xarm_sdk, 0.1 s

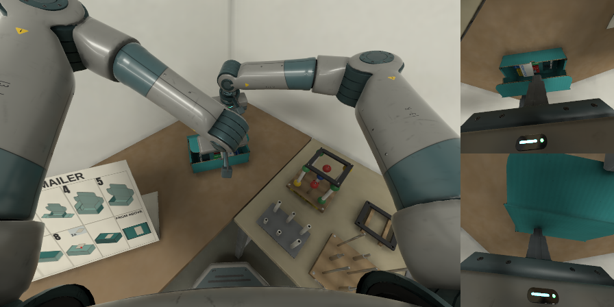R 697 -9 137, 24 5 -97, -23 97 -1, 0. L 531 25 178, 55 13 -82, -23 97 0, 0. Base. Head -2 50. Camera 133 -3 626, 64 -2 -77, -4 -100 0
right.set_servo_cartesian([697.3, -9.4, 137.5, -179.7, 14.4, -166.9])
right.set_gripper_position(0)
left.set_servo_cartesian([531.3, 25.5, 177.5, -179.8, 34.5, -166.9])
left.set_gripper_position(0)
base.move(0.0, 0.0, 0.0)
head.move(-2.0, 50.0)

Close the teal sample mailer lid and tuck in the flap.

right.set_servo_cartesian([694.5, -9.4, 134.7, -179.6, 14.1, -166.8])
right.set_gripper_position(16)
left.set_servo_cartesian([533.5, 26.2, 163.6, -179.8, 34.7, -166.8])
left.set_gripper_position(3)
base.move(-0.1, 0.1, 0.0)
